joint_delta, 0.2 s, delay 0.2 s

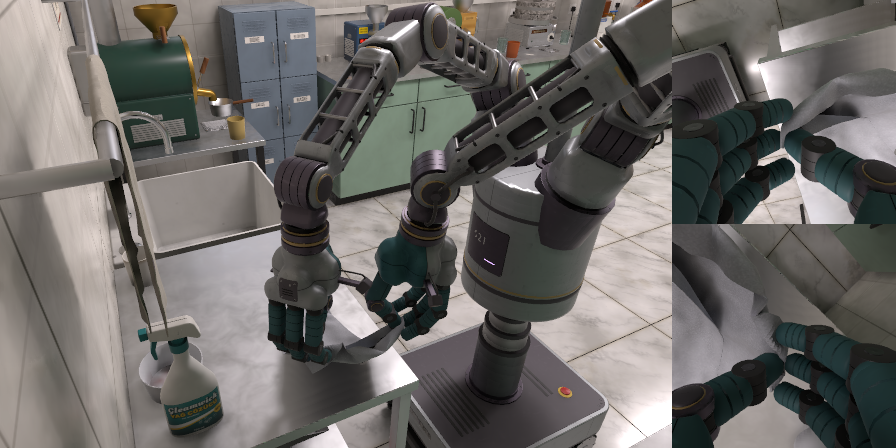R joints -30 69 -6 58 -12 60 -10, 794 210 1000, 2 4 -100, 73 68 4, 0, tips 0 -15 231, 37 4 233, 0 12 236, -37 0 232. L joints 34 33 34 117 -45 42 -163, 589 222 1004, 1 -16 -99, 97 -25 5, 0, tips 0 15 231, 37 -3 232, 0 -13 236, -37 1 232. Torso joints 176. Camera 1034 856 1695, -36 -78 -52, -91 42 0

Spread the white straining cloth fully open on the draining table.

R521433519516509525458500t500509496i500500500m500491497r500500501 L523460571477589561457500t500491496i500499500m500510497r500500500
